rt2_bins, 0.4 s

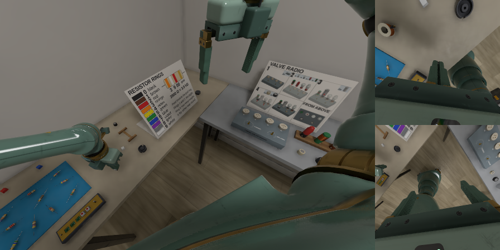R 341 -230 462, 0 0 -100, 0 -100 0, 110. L 431 159 100, 0 0 -100, -53 -85 0, 3. Base. Camera 124 -32 606, 58 -26 -77, -41 -91 0

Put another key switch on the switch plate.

0 128 128 128 128 128 128 0 128 128 135 128 128 128 255 128 128 128
